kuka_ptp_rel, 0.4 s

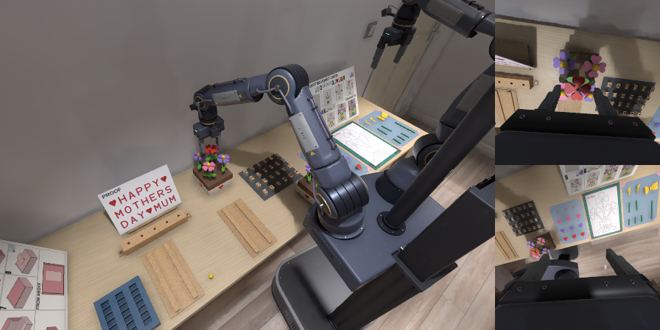R joints -36 7 -26 76 -17 100 8, 402 -251 522, 0 0 -100, 0 -100 0, 110. L joints -4 47 -44 70 14 63 -19, 545 414 225, 0 0 -100, 22 -98 0, 63. Torso joints 594. Base. Camera -189 653 924, 60 -34 -73, -45 -89 4

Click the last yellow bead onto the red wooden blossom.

R: PTP_REL {A1 0.04, A2 0.08, A3 -0.02, A4 -0.08, A5 0.04, A6 0.01, A7 -0.04}
L: PTP_REL {A1 1.01, A2 -8.77, A3 -1.39, A4 13.95, A5 -3.01, A6 -7.24, A7 -6.25}
